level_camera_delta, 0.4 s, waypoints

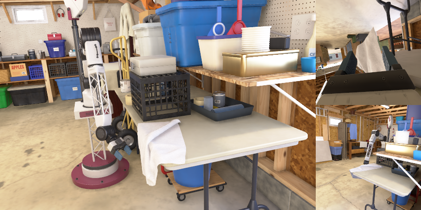R -238 674 1351, 64 58 -50, 62 -1 79, 66. Camera 1270, -2 27 96, 100 6 0

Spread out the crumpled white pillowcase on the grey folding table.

R572564493484521485499
